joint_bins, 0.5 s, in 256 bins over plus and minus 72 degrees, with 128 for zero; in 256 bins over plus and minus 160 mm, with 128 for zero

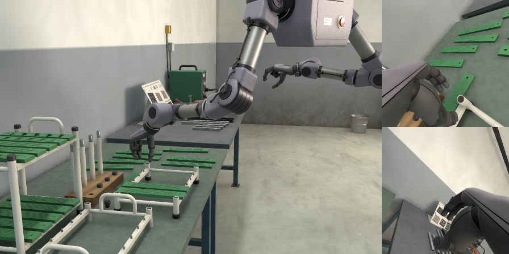R joints -35 26 136 9 -22 9, 394 -282 350, 62 11 -78, 74 24 63, 43, tips 15 18 124, 23 76 125, 5 76 125, -11 40 66, -27 38 59. L joints -9 28 87 21 -41 12, 425 469 102, 1 0 -100, -99 -16 -1, 50, tips 15 -14 124, 23 -80 126, 5 -80 126, -11 -40 66, -27 -38 60. Torso joints 679. Base. Camera -844 1331 556, 73 -64 -21, -66 -75 0

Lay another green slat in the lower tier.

128 128 128 128 128 128 115 128 128 128 128 128 128 128 128 128 128 128 128 128 128 128 147 111 109 88 119 169 134 128 128 128 128 128 128 128 128 128 128 128 128 128 128 128 128 128 128 128
